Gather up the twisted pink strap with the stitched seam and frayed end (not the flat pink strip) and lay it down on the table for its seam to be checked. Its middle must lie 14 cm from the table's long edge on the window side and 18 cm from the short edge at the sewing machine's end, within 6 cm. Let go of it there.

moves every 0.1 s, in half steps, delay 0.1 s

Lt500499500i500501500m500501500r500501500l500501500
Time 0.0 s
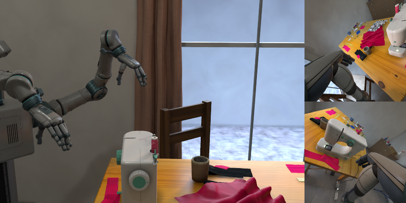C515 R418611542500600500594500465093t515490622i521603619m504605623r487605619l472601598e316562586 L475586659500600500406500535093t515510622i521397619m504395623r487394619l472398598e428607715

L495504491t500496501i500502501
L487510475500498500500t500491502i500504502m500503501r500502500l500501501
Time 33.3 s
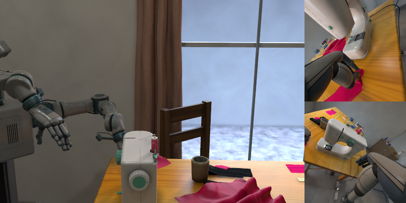C515 R418611542500600500594500465093t515490622i521603619m504605623r487605619l472601598e316562586 L474670609503600496434505575000t517456618i523445621m504452622r488452620l472450606e433625713

hold
hold
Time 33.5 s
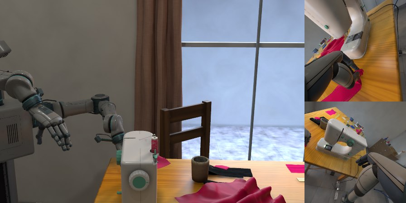C515 R418611542500600500594500465093t515490622i521603619m504605623r487605619l472601598e316562586 L472672608502600497434504575000t517456618i523445621m504452622r488452620l472450606e433625713

hold
L498498501t502485493i496517493m501504497r499498500l500499500
L499498503t500494498i497509497m501498499r499495500l499495501
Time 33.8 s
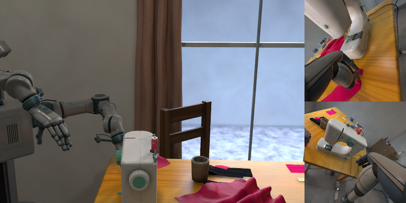C515 R418611542500600500594500465093t515490622i521603619m504605623r487605619l472601598e316562586 L472672608502600497434504575000t517456618i523445621m504452622r488452620l472450606e433625713

L499498503t498516503i497490501m500480501r500482501l499482502
L497498504t498531504i495472502m500467502r500470500l500469500
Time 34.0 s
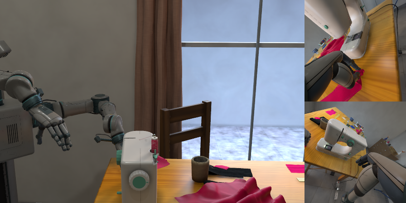C515 R418611542500600500594500465093t515490622i521603619m504605623r487605619l472601598e316562586 L472672608502600497434504575000t517456618i527447621m504451622r487450620l472448607e433625713

Lt499536503i497470501m500471500r500475500
Lt500521501i498480499m500483499r501487499l501487498
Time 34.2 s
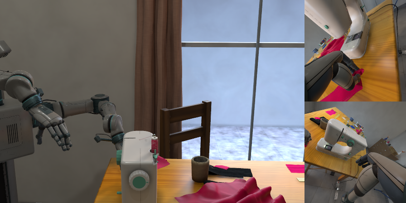C515 R418611542500600500594500465093t515490622i521603619m504605623r487605619l472601598e316562586 L472672608502600497434504575019t515469621i522436623m504434623r487435621l471432608e433625713

Lt500506500i499493499m500494499r500492499l501493498
Li500495499m500501500r500498499l500499500
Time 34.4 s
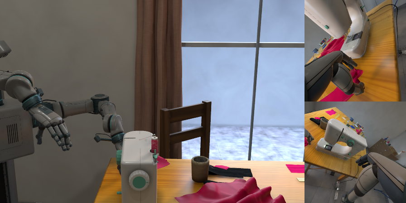C515 R418611542500600500594500465093t515490622i521603619m504605623r487605619l472601598e316562586 L471672608502600497434504575056t515489622i521417623m504418623r487422620l472419607e433625714

Lt501486499i500504501m500507500r500501499l500502501
Lt501475495i500512500m500511499r500504500l500504501
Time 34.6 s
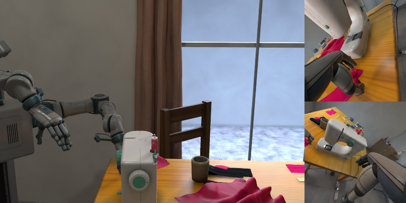C515 R418611542500600500594500465093t515490622i521603619m504605623r487605619l472601598e316562586 L471672608502600497434504575058t515489622i521416623m504417622r487419620l472417606e433625714

Lt501482497i500510500m500508499r500504500l500504501
Lt500494499r500503500
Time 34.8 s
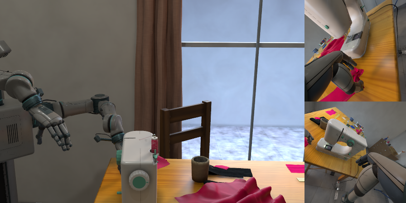C515 R418611542500600500594500465093t515490622i521603619m504605623r487605619l472601598e316562586 L471672608502600497434504575048t516482622i521417623m504421622r487420619l472419607e433625714

Lt500500501i500503499m500505500r500506500l500506501
Lt500501501m500506501r500508500l500508501
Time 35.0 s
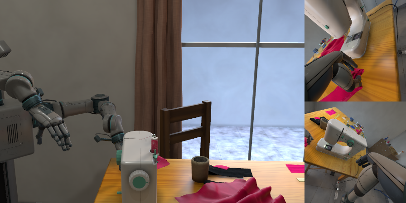C515 R418611542500600500594500465093t515490622i521603619m504605623r487605619l472601598e316562586 L471672608502600497434504575028t516469619i521425623m504427622r487423619l472421607e433625714

Lt500502501i500502500r500508500l500508500
Lm500504500r500506500l500506500
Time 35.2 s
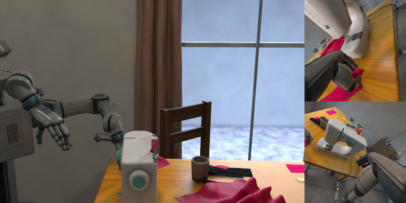C515 R418611542500600500594500465093t515490622i521603619m504605623r487605619l472601598e316562586 L471672608502600497434504575027t516470620i521427623m504429622r487426619l472424608e433625714

Lt499503501r500505500l500504500
Lm500502500l500503500
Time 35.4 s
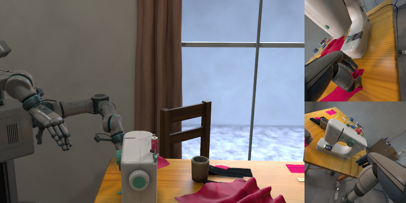C515 R418611542500600500594500465093t515490622i521603619m504605623r487605619l472601598e316562586 L471672608502600497434504575026t516471620i521428623m504433622r487432619l472431608e433625714

Lt499502501
Lr500501500l500502500
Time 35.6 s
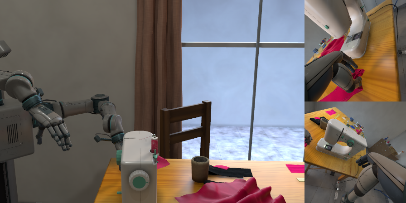C515 R418611542500600500594500465093t515490622i521603619m504605623r487605619l472601598e316562586 L471672608502600497434504575027t515473621i521428623m504435622r487435619l473433608e433625714

L500496500t500502500m500500501l499500500
L498484501502498499500t500507501i500495500m500493501r500493501l499493500
L496472502502496499500t500508500m500489500r500489500l500490500
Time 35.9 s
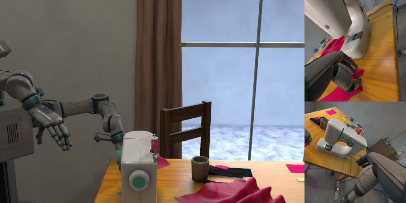C515 R418611542500600500594500465093t515490622i521603619m504605623r487605619l472601598e316562586 L471671608502600497434504575027t515474621i521428623m504435623r487436619l472434608e433625714

L495464503500494500500t500518501i500486500m500480500r500478500l498480497
L496456504500492500500t500507500i500496500m500491500r500490499l501490498
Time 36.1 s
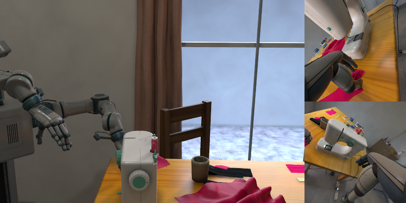C515 R418611542500600500594500465093t515490622i521603619m504605623r487605619l472601598e316562586 L471669609502600497433503574037t515478622i521424623m504429623r487430620l472428608e433624713

L495450507501492502500t500513500i500489500m500486500r500486500l501487496
L492442511501492502500r500492500
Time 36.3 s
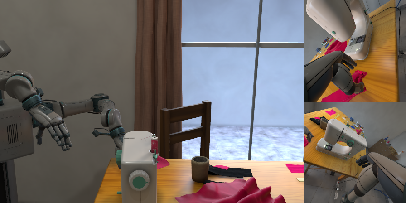C515 R418611542500600500594500465093t515490622i521603619m504605623r487605619l472601598e316562586 L471664609502600497431504572055t515488622i521417623m504418623r487418620l471417606e433624714

L488436515501492502500t500509500i500491499m500490500r500490500l500493498
L484436522503490501500t500506500i500494499m500494500r500493500l499494498
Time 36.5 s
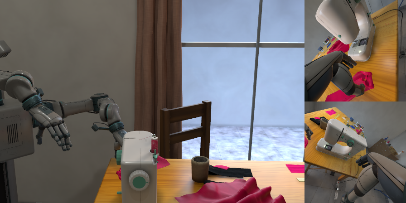C515 R418611542500600500594500465093t515490622i521603619m504605623r487605619l472601598e316562586 L470658610502600497429503570066t515493622i521412623m504412623r487412620l473412604e432623714

L482434527503490501500t500505500i500495499m500495500r500495500
L481432530501490502500t500506500i500495499m500495500r500495500l500495498
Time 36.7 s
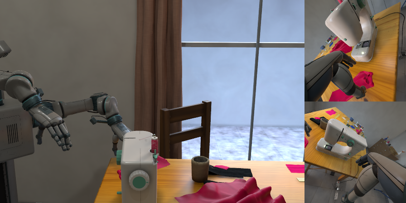C515 R418611542500600500594500465093t515490622i521603619m504605623r487605619l472601598e316562586 L468651613502600498426503568074t515497622i521408622m504408623r487407620l472408603e432622714

L480430530501490502500
L478430531503490501500t500505500i500495499m500495500r500495500l500496498
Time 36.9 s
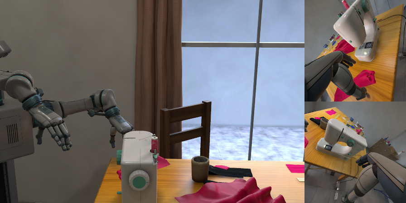C515 R418611542500600500594500465093t515490622i521603619m504605623r487605619l472601598e316562586 L466643616501600498424502565080t515500622i521405622m504405623r487404620l472405602e431622715

L477432534503492501500
L478440536503492501500t500505500i500496499m500495500r500495500l500497498
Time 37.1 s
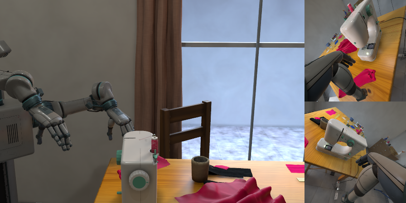C515 R418611542500600500594500465093t515490622i521603619m504605623r487605619l472601598e316562586 L464636619501600499421502562085t515503622i521403621m504402623r487402620l472403601e431621716

L479446533502492504500l500498499
L481452530501494502500t500505500i500496499m500495500r500496500l500497498
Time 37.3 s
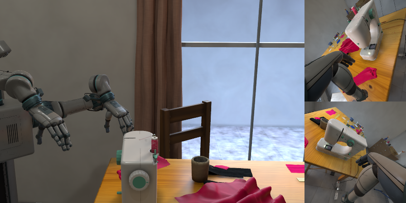C515 R418611542500600500594500465093t515490622i521603619m504605623r487605619l472601598e316562586 L462630622501600499420502560089t515505622i521401620m504400623r487400620l472402600e431621716

L484460526503494501500t500503500
L488472520
